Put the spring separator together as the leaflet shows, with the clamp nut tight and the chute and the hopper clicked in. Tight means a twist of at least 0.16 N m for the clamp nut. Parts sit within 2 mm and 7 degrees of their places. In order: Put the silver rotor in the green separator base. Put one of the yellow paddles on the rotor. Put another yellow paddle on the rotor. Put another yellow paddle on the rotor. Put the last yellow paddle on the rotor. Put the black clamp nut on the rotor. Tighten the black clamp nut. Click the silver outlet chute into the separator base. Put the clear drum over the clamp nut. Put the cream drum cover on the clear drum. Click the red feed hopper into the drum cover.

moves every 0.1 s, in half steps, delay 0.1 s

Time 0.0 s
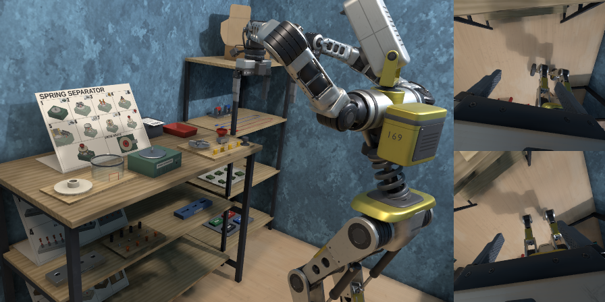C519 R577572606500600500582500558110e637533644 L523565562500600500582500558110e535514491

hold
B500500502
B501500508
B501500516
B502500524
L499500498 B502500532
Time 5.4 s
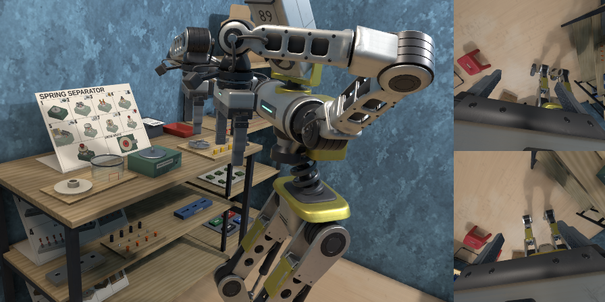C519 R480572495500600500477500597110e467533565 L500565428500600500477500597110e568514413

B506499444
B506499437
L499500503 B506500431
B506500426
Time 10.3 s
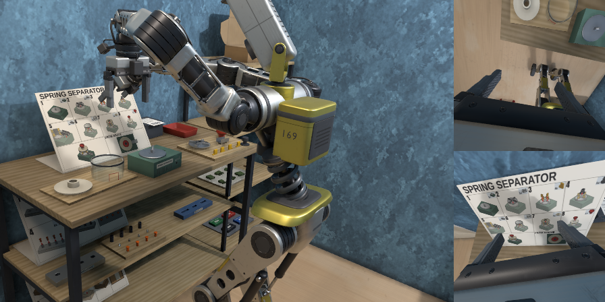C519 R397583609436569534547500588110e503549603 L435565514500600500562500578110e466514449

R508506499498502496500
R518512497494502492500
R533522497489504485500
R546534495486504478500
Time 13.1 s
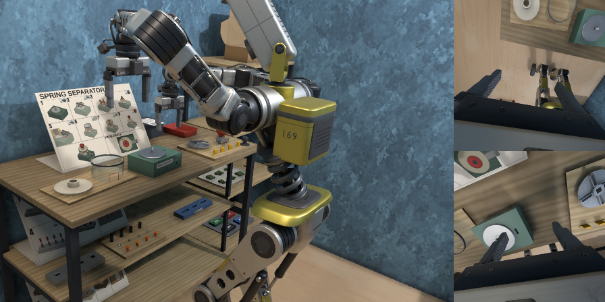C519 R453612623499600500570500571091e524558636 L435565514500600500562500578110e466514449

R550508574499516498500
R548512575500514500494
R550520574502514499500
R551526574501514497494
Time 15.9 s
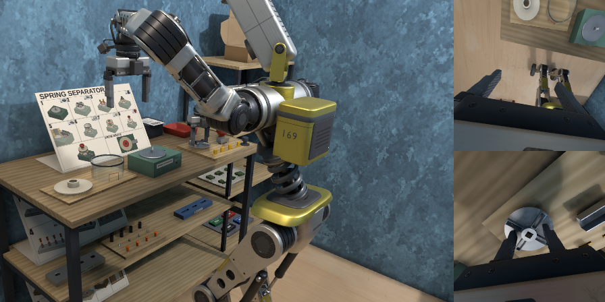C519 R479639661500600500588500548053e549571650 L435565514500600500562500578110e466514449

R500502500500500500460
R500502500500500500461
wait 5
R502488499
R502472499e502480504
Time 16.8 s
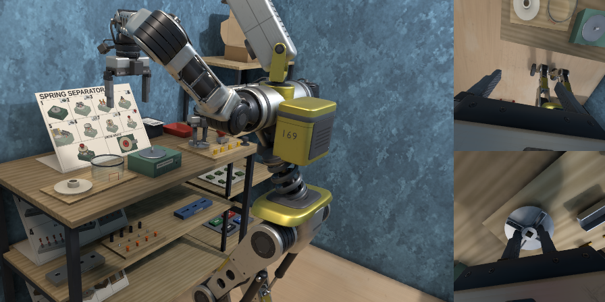C519 R479639661500600500588500548034e549571650 L435565514500600500562500578110e466514449

R499442498
R498422490
R485424470500504500500
R471440447500506500500
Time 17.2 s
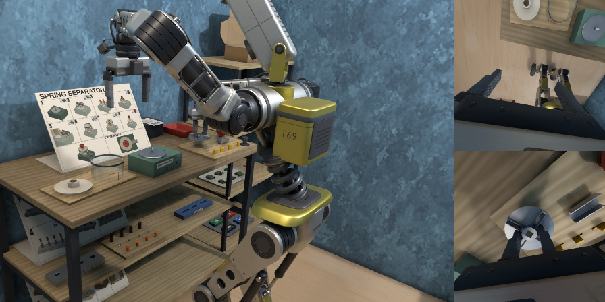C519 R479628660500600500588500548034e550565651 L435565514500600500562500578110e466515449

R461466430499508498500
R456484423500510500500
R454492419500510500500
R454492419500510500500
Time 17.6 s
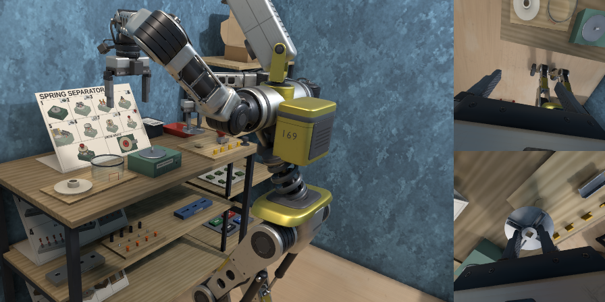C519 R471620646500600500591500542034e543562649 L435565514500600500562500578110e466514449

R454492418500510500500
R451490417500510500500
R451490417498510501500
R452492418499510503500
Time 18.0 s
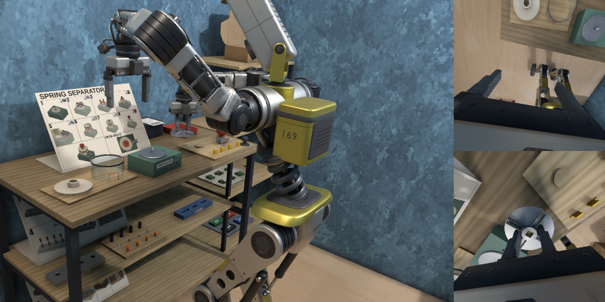C519 R461618628501600500594499535034e532561642 L435565514500600500562500578110e466514449

R453494420501510502500
R453492420500510500500
R453490420500510500500
R453490422500510500500
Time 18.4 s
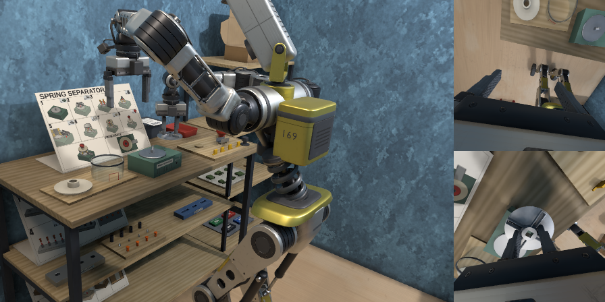C519 R451617611500600500596500528034e519561632 L435565514500600500562500578110e466514449

R462494436500508500500
R470502452
R476508465499502503500
R481512471
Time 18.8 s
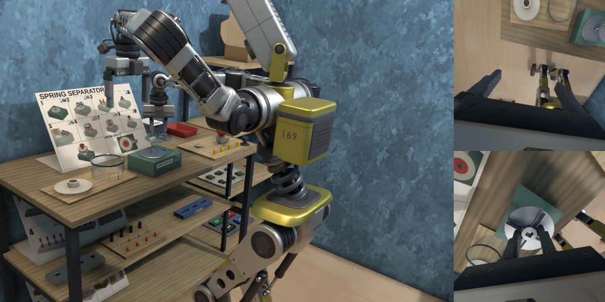C519 R441616596501600500597499522034e509561619 L435565514500600500562500578110e466514449

R486510478
R491508484
R495504493
hold
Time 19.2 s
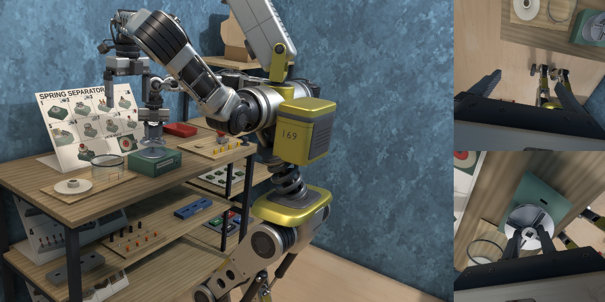C519 R439618591500600500598500522034e507562615 L435565514500600500562500578110e466514449

hold
hold
R502502499
R501504497
R501508497
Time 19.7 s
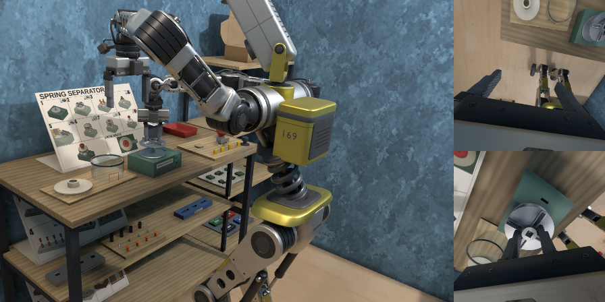C519 R439618591500600500598500522034e507562615 L435565514500600500562500578110e466515449

R501512497
R502516499
R502516499
R502516499
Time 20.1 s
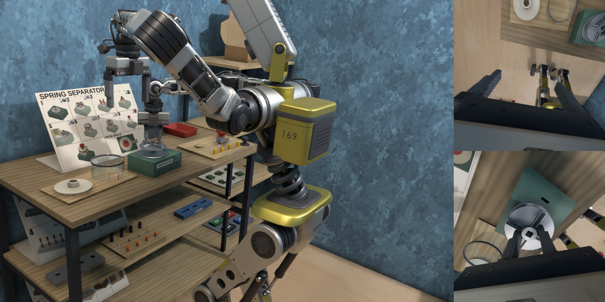C519 R439622591500600500598500522034e507564615 L435565514500600500562500578110e466515449

R500516500
R500516500
R499516498
R497514499
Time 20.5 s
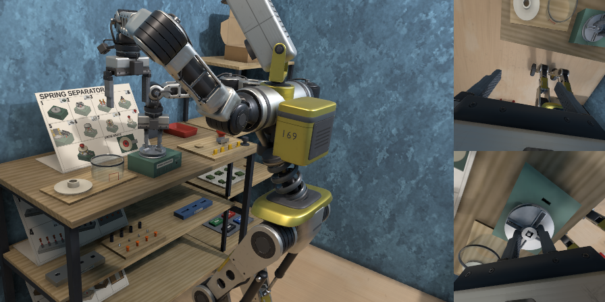C519 R439625591500600500598501522034e507565615 L435565514500600500562500578110e466515449

R499516498
R499510498500500500500
R499506498
R499508498
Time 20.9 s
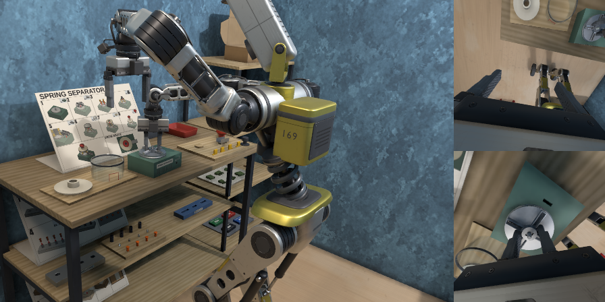C519 R439627591500600500598500522034e507566615 L435565514500600500562500578110e466514449

hold
hold
R499504498500500500514
R499500498500500500512
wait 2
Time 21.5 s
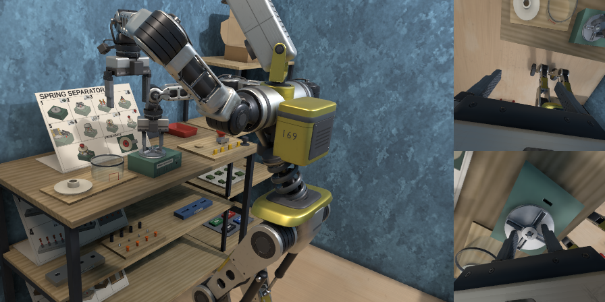C519 R439627591500600500598500522046e507566614 L435565514500600500562500578110e466515449

hold
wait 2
R500488500
R503472501
R509450507
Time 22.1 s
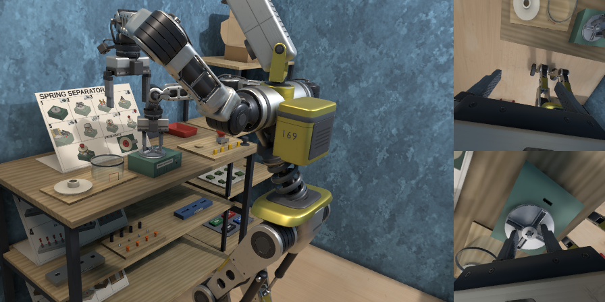C519 R439626591500600500598500522046e507566614 L435565514500600500562500578110e466515449

R518438516500502500503
R528456525500512500500
R539484531499524498493
R552500541499530498500
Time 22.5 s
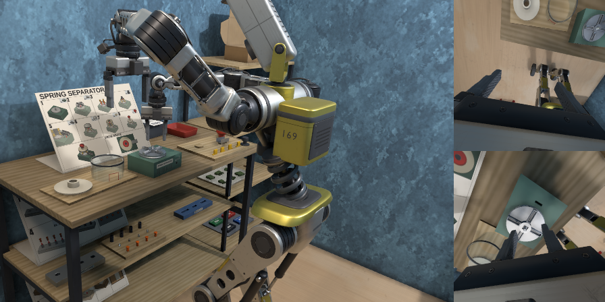C519 R444615595500600500599500516049e512560623 L435565514500600500562500578110e466515449

R563506549500532500500
R569508555500532500500e564494568
R572508556499532498497
R571506554499532498507
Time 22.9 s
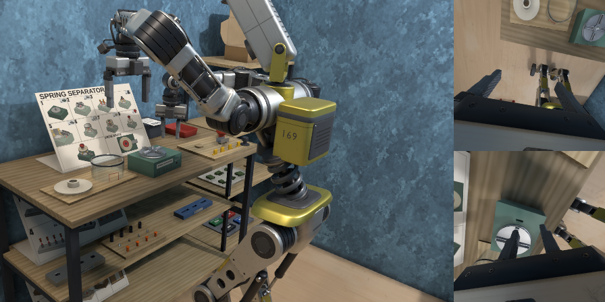C519 R455616604500600500600500495042e521559634 L435565514500600500562500578110e466515449

R571506554500534500500
R570508557500534500500
R570506557499532498496
R569506555499532498500
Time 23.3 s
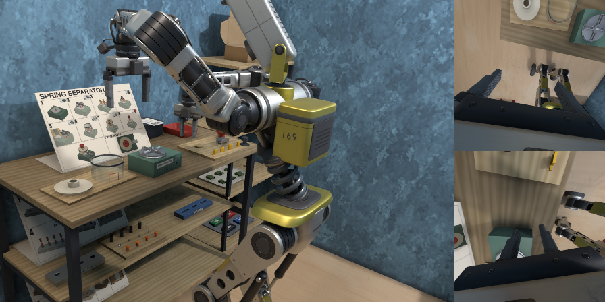C519 R473618618499600500594501467039e541560648 L435565514500600500562500578110e466515449

R569506553499532498500
R558504545500532500500
R546504537500530500500
R538510532501520497500
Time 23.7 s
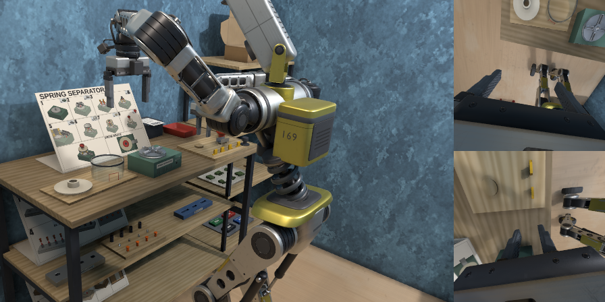C519 R487619628499600500584501445035e556560653 L435565514500600500562500578110e466515449

R534518529501510497503
R532530528
R526538526500500500495
R521540524
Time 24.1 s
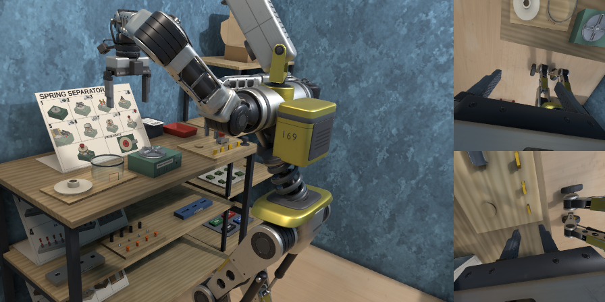C519 R493623634500600500579500439038e562562654 L435565514500600500562500578110e466515449

R518538521
R513528514
R508516508
R503506503
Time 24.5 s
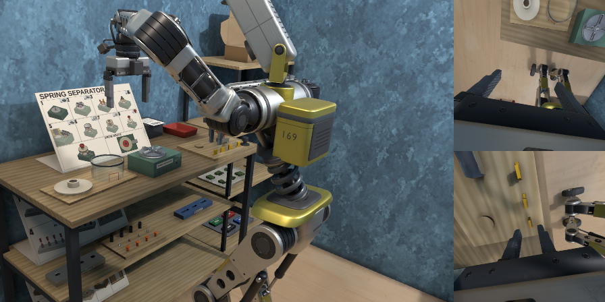C519 R497631638500600500580500440033e567566654 L435565514500600500562500578110e466515450

R503502501
hold
hold
R500516500500502500492
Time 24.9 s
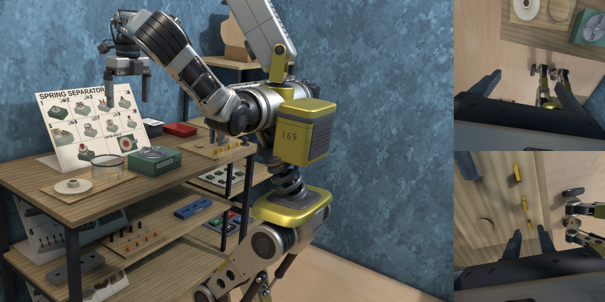C519 R498631638500600500580500440033e567566654 L435565514500600500562500578110e466515450

R502534499500502500487e497506499
R502542499
R502538499
R502530499
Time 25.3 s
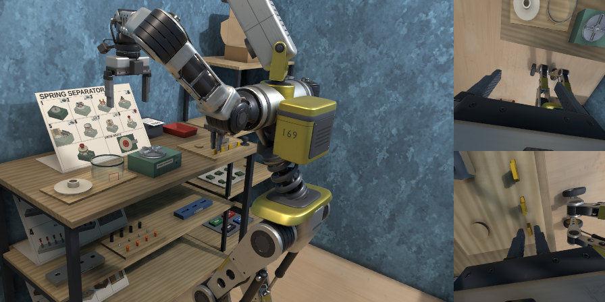C519 R498638638500600500579500439020e567567654 L435565514500600500562500579110e466514449

R499516498
R499508498
R500502500
hold
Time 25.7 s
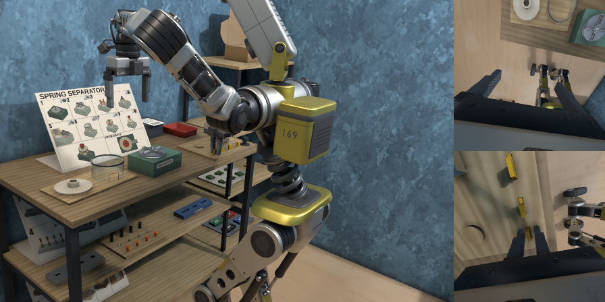C519 R498642638500600500579500439020e566569654 L435565514500600500562500578110e466514449

R500500500500502500480
hold
hold
hold
